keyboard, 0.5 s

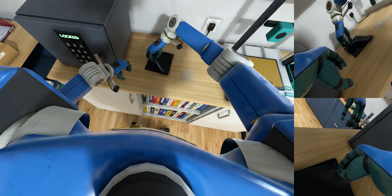R 45 573 482, 1 100 0, -98 1 -21, 0, tips 16 44 122, 21 55 124, 4 57 123. L -115 528 345, 10 98 18, -49 20 -85, 40, tips 15 -20 125, 21 -74 125, 4 -74 125. Base. Camera 1491, 0 93 36, 100 0 0

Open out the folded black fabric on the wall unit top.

R> d9 r24 w4 k1 e2 j3 L> d4 s3 k2 q1 l4
